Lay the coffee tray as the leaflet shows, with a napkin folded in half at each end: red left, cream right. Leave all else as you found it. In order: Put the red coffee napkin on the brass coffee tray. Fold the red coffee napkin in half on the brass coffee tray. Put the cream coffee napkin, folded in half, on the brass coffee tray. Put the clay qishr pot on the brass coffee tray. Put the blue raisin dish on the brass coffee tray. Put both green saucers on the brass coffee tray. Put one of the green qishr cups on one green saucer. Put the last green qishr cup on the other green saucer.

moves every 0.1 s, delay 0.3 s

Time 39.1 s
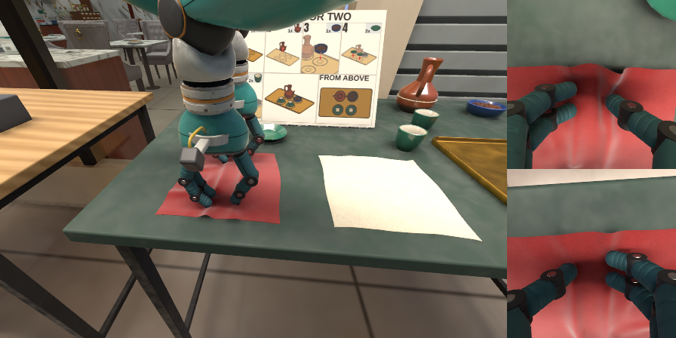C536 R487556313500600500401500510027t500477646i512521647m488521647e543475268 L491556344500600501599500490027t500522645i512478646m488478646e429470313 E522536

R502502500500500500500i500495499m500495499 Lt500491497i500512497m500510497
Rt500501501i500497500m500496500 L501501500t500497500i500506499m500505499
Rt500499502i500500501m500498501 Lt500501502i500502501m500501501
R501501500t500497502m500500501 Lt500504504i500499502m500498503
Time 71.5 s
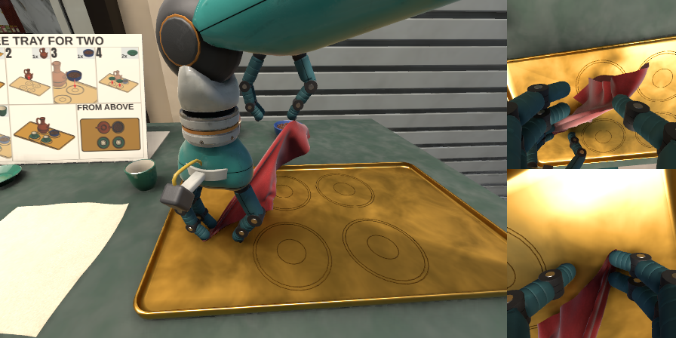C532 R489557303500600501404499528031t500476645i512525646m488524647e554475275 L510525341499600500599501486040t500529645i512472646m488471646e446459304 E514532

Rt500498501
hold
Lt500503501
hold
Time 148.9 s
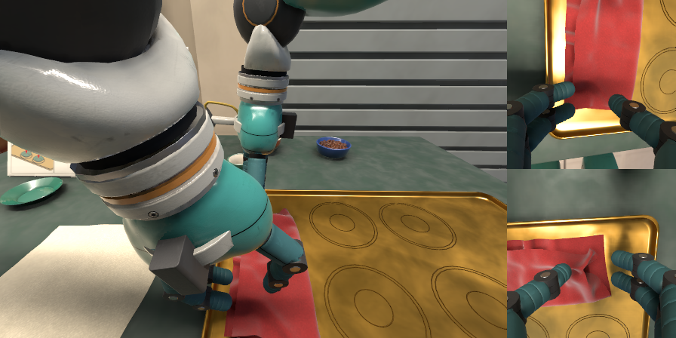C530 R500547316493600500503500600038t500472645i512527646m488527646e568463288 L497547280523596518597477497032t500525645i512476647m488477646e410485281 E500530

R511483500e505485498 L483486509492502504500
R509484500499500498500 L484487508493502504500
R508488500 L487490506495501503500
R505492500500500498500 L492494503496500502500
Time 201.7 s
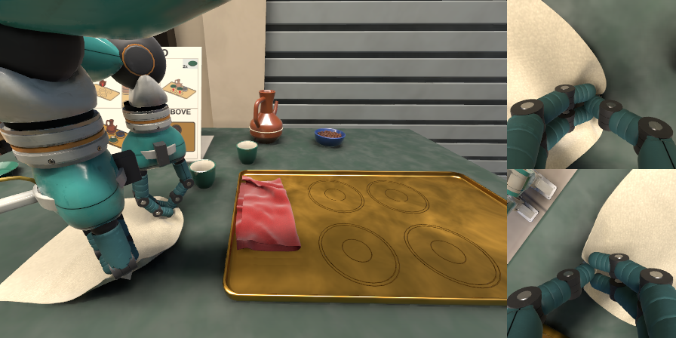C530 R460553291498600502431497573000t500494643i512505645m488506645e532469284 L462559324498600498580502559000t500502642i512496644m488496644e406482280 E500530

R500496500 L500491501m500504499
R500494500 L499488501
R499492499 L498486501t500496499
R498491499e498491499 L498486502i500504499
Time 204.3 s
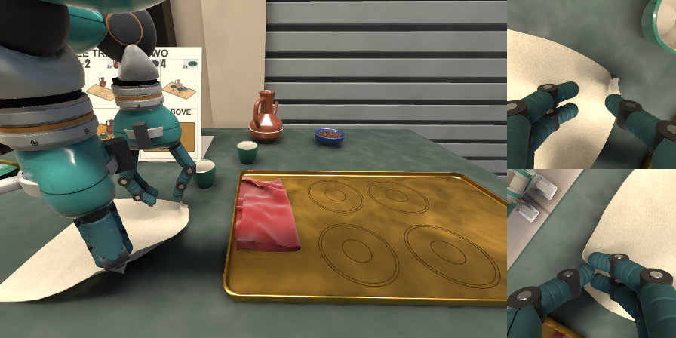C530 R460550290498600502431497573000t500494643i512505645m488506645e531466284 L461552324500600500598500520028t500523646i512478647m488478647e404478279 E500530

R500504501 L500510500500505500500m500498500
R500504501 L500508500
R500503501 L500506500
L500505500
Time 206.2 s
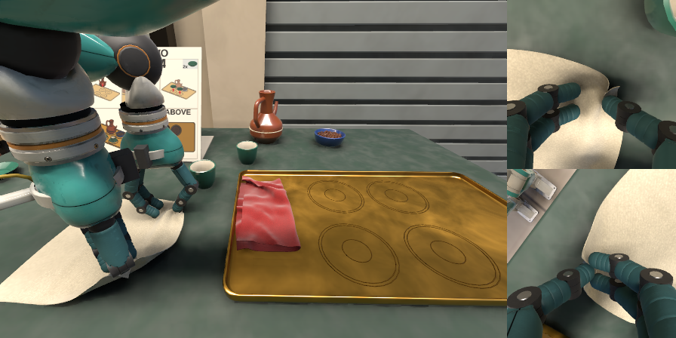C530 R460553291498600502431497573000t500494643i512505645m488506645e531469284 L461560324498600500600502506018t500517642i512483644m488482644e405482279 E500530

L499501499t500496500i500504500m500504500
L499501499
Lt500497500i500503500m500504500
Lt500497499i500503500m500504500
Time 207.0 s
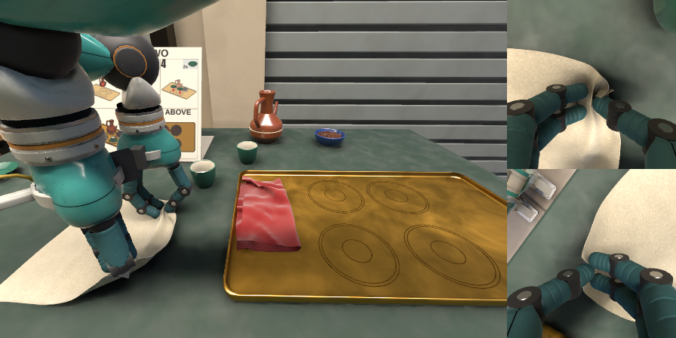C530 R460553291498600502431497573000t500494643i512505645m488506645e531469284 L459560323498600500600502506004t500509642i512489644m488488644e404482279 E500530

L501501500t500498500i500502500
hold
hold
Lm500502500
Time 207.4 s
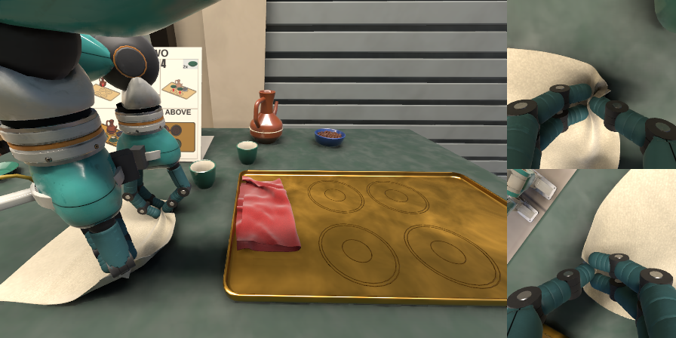C530 R460553291498600502431497573000t500494643i512505645m488506645e531469284 L459560323498600500600502506000t500507641i512492643m488491644e404482279 E500530

Lt500502501i500500501m500501501
Lt500503502i500499502m500500502
Lt500504502i500498501m500499501
Li500498501m500499501
Lt500503501i500498501
Li500498501m500499501
hold
Li500497501m500498501
Lt500501501i500499501m500500501
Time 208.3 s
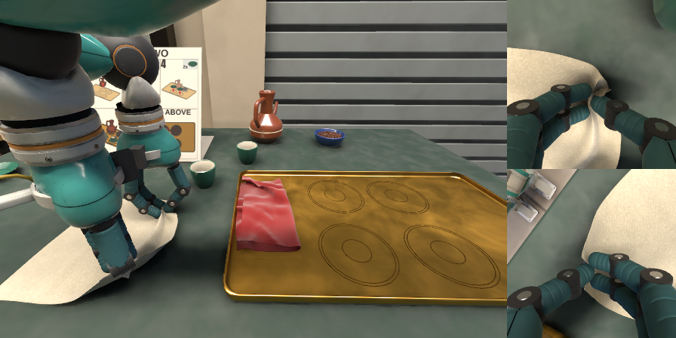C530 R460553291498600502431497573000t500494643i512505645m488506645e531469284 L459559323498600500600502506000t500509643i512492645m488491645e404482279 E500530

Lt500497500i500502500m500502500
Lt500494498i500504499m500505499
hold
Lt500495498i500504499m500505499
Lm500505499
hold
Li500504499
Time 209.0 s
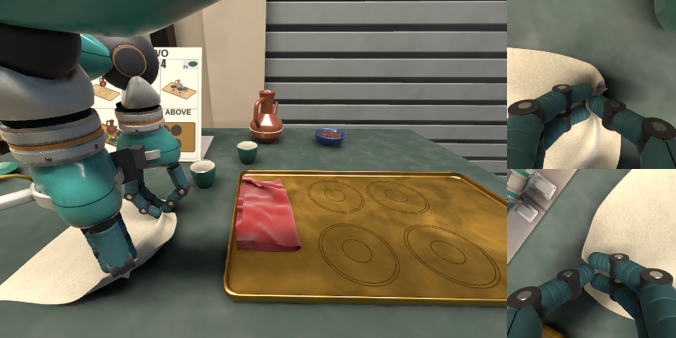C530 R460553291498600502431497573000t500494643i512505645m488506645e531469284 L459559323498600500600502506000t500506643i512494645m488493645e404482279 E500530

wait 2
L501501500
L501500500
R500499500 L501497500t500495498m500504498
R500498500 L501494500
R500497500 L500491501i500504498m500504498
R500496500 L500489501
R499494500 L500487502
R499492499 L500485503
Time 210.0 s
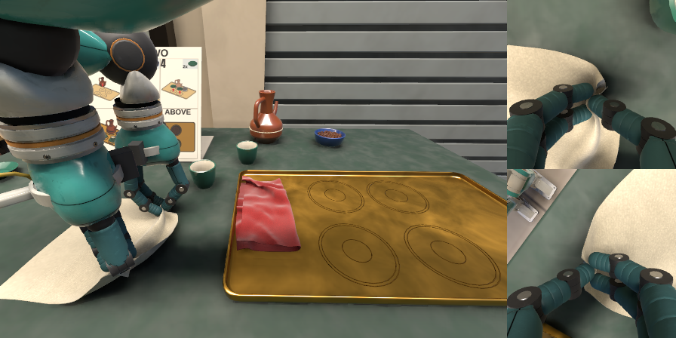C530 R460552291498600502431497573000t500494643i512505645m488506645e531469284 L460558323498600500600502506000t500506643i512494645m488494645e404481279 E500530

R499490499 L499484504
R499489500 L499483503
R499487500 L499482502
R499485500 L498481502
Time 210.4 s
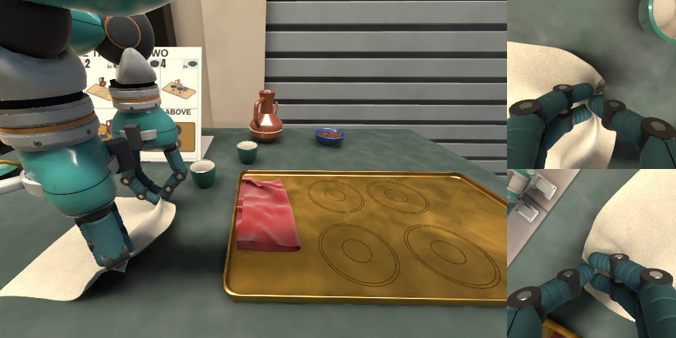C530 R460549291497600502431497573000t500494643i512505645m488506645e531467284 L459551324498600500600502506000t500506643i512493645m488494645e403478279 E500530

R499483500 L498481502
R499483500e499487500 L498483501
R499487500 L498487501
R499491500 L499492501
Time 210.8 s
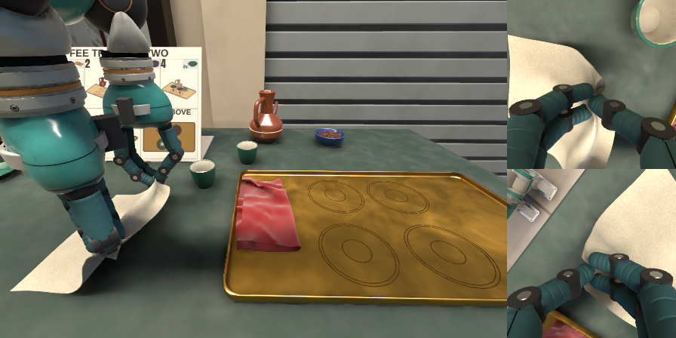C530 R459543291497600502431497573000t500494643i512505645m488506645e532464284 L459543326498600500600502506000t500506643i512493645m488494645e403474279 E500530

L499496500
hold
hold
hold
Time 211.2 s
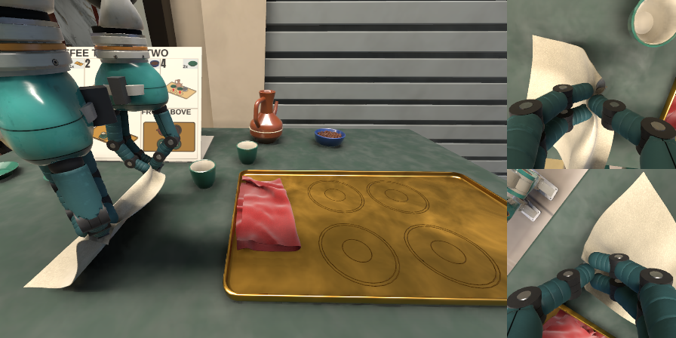C530 R459538291498600502431497573000t500494643i512505645m488506645e532459284 L458538326498600500600502506000t500506643i512493645m488494645e402471279 E500530

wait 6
R500499500
R500497500 L501497500
R500493500 L501494500
R500488500 L501489501
R500483500 L501485501
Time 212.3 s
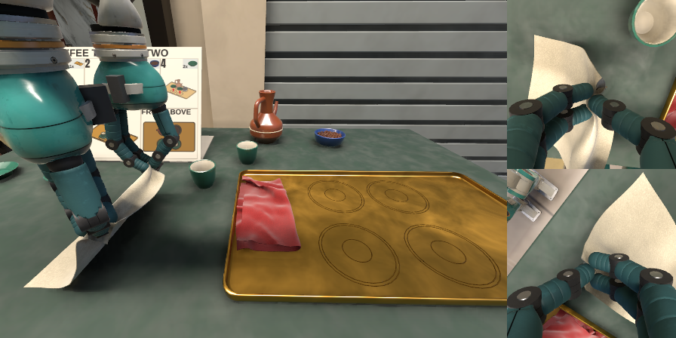C530 R459537291498600502431497573000t500494643i512505645m488506645e532459284 L458538326498600500600502506000t500506643i512493645m488494645e402470279 E500530

R501478500 L501480501
R502475499 L502477501
R504474499 L504477501
R505475501 L506478501
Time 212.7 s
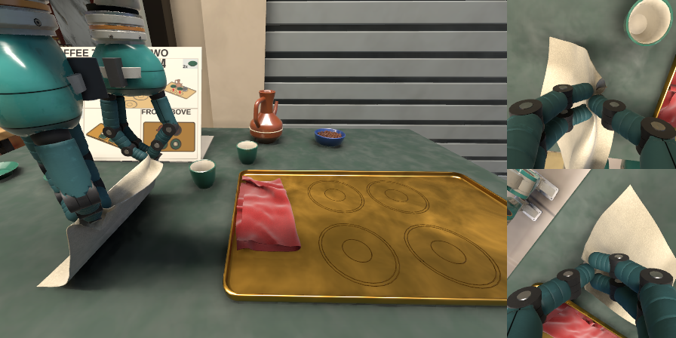C530 R459531291497600502431497573000t500494643i512505645m488506645e533457284 L458532326498600500600502506000t500506643i512493645m488494645e402468279 E500530

R508477501 L510478501
R511477501e511483500 L513478502
R515479501 L515479503
R516482502i500496498 L517482502
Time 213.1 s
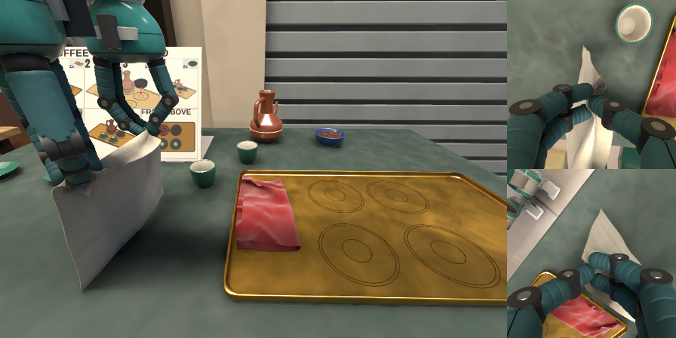C530 R460520291497600502431497572000t500494643i512505645m488506645e535451284 L461522326498600500600502506000t500506643i512493645m488494645e403463280 E500530

R519486502t500505498 L519486503
R521489503 L521488503
R523492503 L523491504
R525494503 L526494504
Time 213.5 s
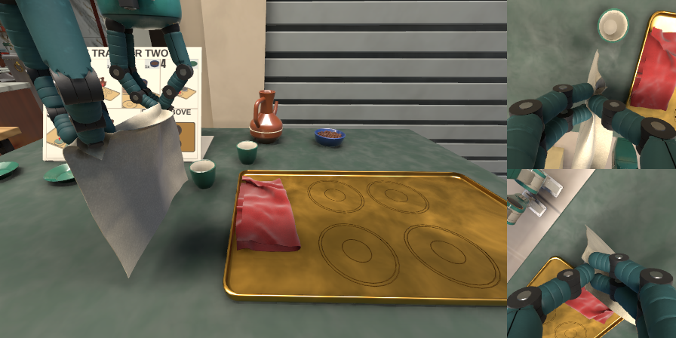C530 R467511292497600502431497573000t500494643i512505645m488506645e542444285 L468513327498600500600502506000t500506643i512493645m488494645e408459282 E500530

R526495503 L527496504
R526495503 L526496503
R523496503e522494499 L522497503
R519497503500500499500m500495498 L518498503
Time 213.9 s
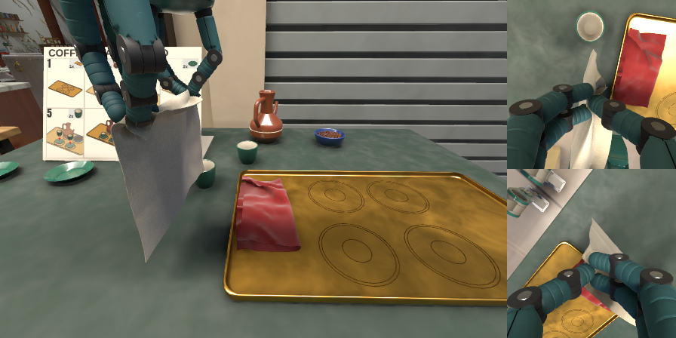C530 R478508293497600502431497573000t500494643i512506645m488506645e552442286 L478510329498600499600502506000t500506643i512493645m488494645e418457285 E500530

R513498502 L513498502
R508498501 L508498501
R504499501 L503500500
hold
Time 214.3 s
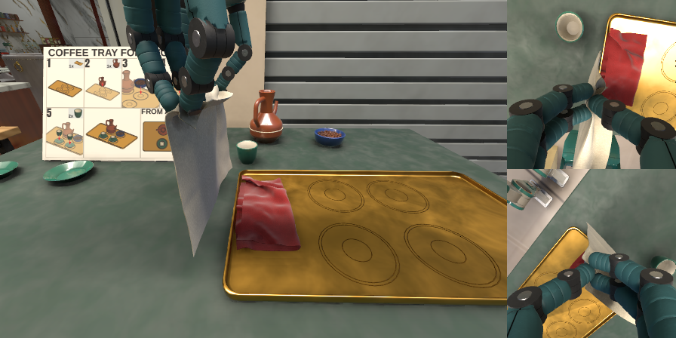C530 R487506294498600502431497573000t500494643i512506645m488506645e562440285 L488508330498600499600502506000t500506643i512493645m488494645e427457288 E500530

L500500500
hold
hold
hold
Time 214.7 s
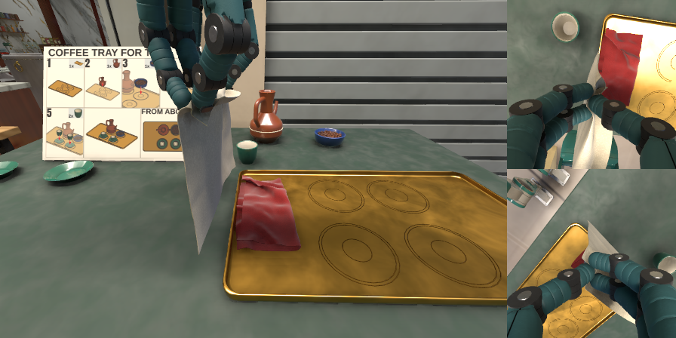C530 R489505294498600502431497573000t500494643i512506645m488506645e564440285 L489508330498600500600502506000t500506643i512493645m488494645e429456288 E500530

hold
hold
hold
hold
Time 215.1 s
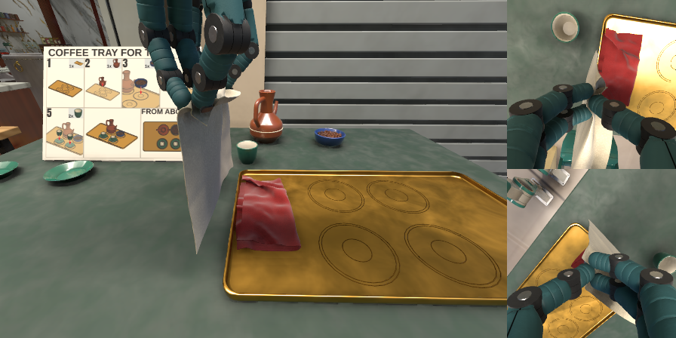C530 R489505294498600502431497573000t500494643i512506645m488506645e564440285 L489508330498600500600502506000t500506643i512493645m488494645e429456288 E500530

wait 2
B500497500
B501494500
B501491500
B501487500
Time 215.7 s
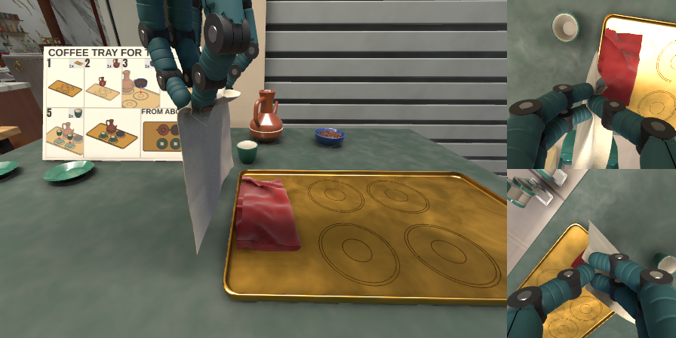C530 R489505294498600502431497573000t500494643i512506645m488506645e564440285 L489508330498600500600502506000t500506643i512493645m488494645e429456288 E500530

B501484500
B501482500
B501479500
B501476500
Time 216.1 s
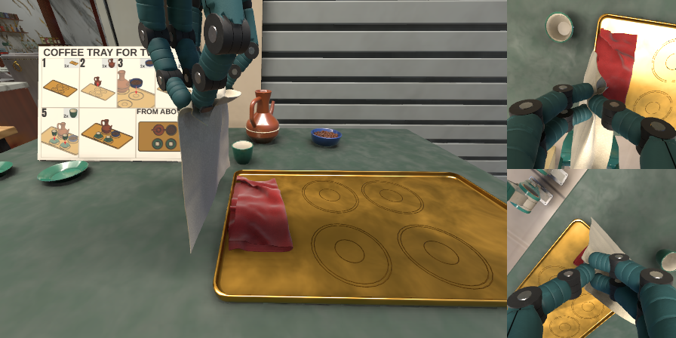C530 R489505294498600502431497573000t500494643i512506645m488506645e564440285 L489508330498600500600502506000t500506643i512493645m488494645e429456288 E500530

B502473500
B502471500
B502469501
B502468501
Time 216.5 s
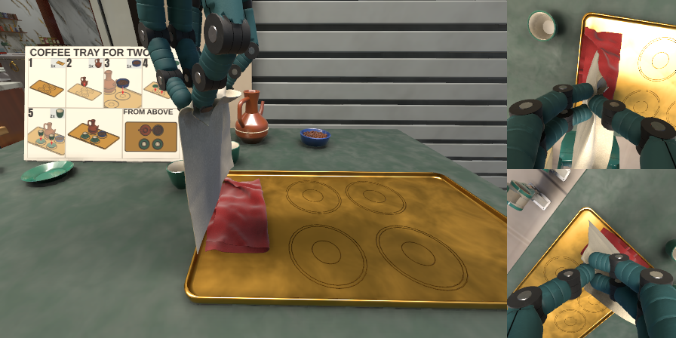C530 R489505294498600502431497573000t500494643i512506645m488506645e564440285 L489508330498600500600502506000t500506643i512493645m488494645e429456288 E500530

B502466500
B502465500
B502464500
B502462500
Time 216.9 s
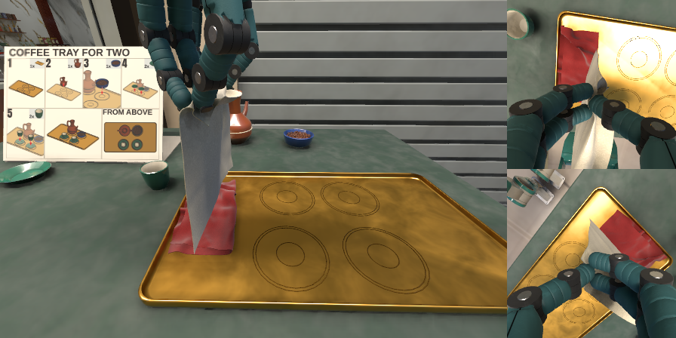C530 R489505294498600502431497573000t500494643i512506645m488506645e564440285 L489508330498600500600502506000t500506643i512493645m488494645e429456288 E500530

B503461500
B503462501
B502462501
B502462500
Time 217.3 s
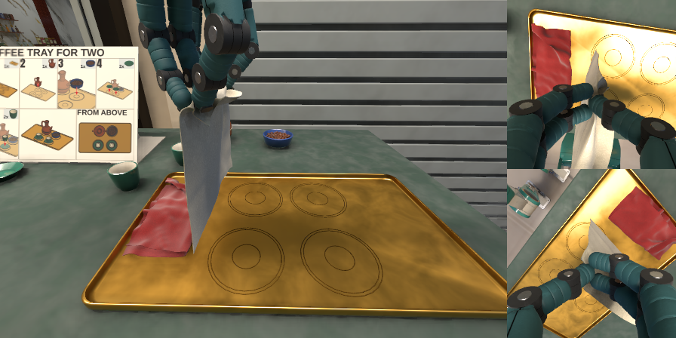C530 R489505294498600502431497573000t500494643i512506645m488506645e564440285 L489508330498600500600502506000t500506643i512493645m488494645e429456288 E500530

B502463500
B502463500
B502464500
B502466500
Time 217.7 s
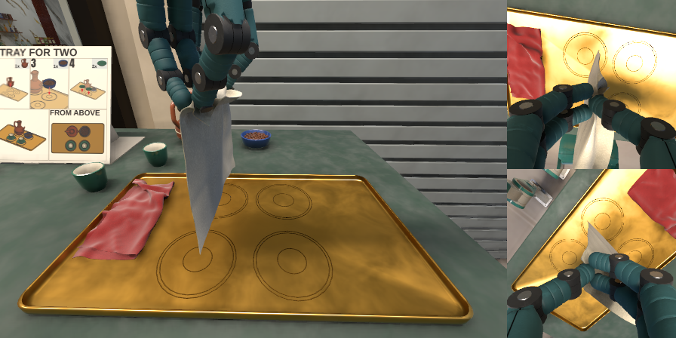C530 R489505294498600502431497573000t500494643i512506645m488506645e564440285 L489508330498600500600502506000t500506643i512493645m488494645e429456288 E500530

B502468500
B502469500
B502471500
B502473501
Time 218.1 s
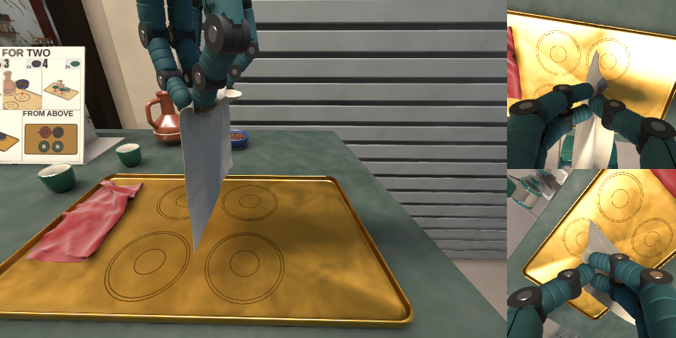C530 R489505294498600502431497573000t500494643i512506645m488506645e564440285 L489508330498600500600502506000t500506643i512493645m488494645e429456288 E500530

B502476501
B501479500
B501482500
R499500499 B501485500
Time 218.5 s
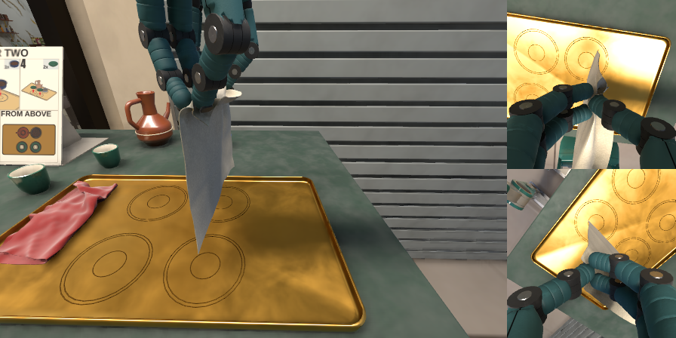C530 R489505294498600502431497573000t500494643i512506645m488506645e564440285 L489508330498600500600502506000t500506643i512493645m488494645e429456288 E500530

B501487500
B501490500
B500494500
hold
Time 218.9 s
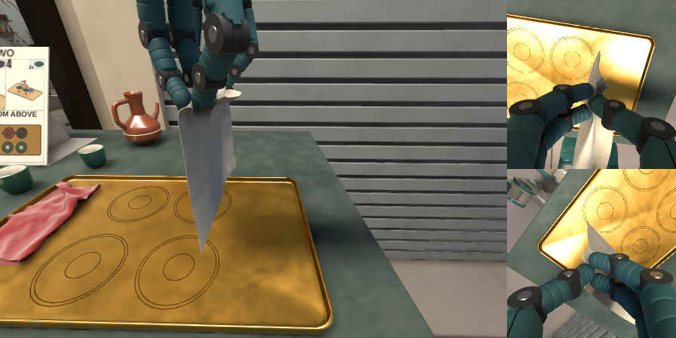C530 R489505294498600502431497573000t500494643i512506645m488506645e564440285 L489508330498600500600502506000t500506643i512493645m488494645e429456288 E500530

hold
hold
hold
hold
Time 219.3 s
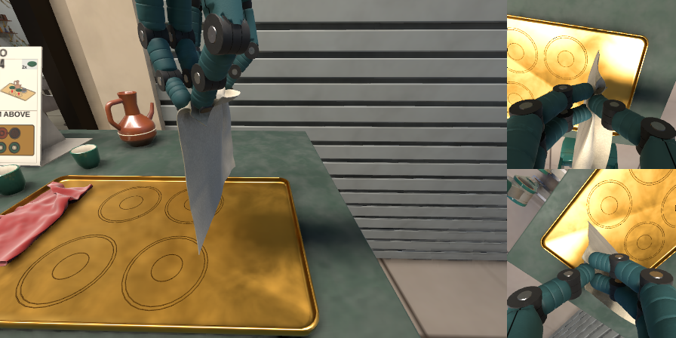C530 R489505294498600502431497573000t500494643i512506645m488506645e564440285 L489508330498600500600502506000t500506643i512493645m488494645e429456288 E500530

hold
hold
hold
hold
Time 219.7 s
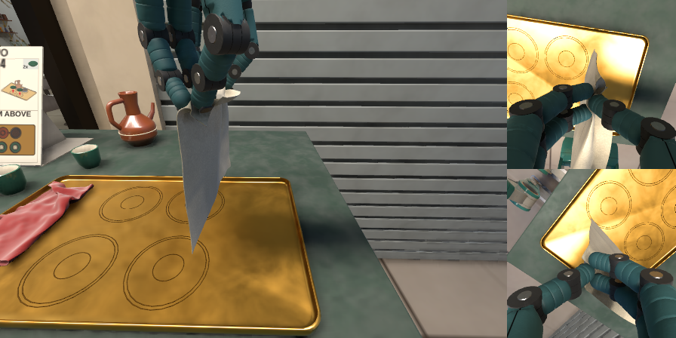C530 R489505294498600502431497573000t500494643i512506645m488506645e564440285 L489508330498600500600502506000t500506643i512493645m488494645e429456288 E500530

hold
hold
hold
hold
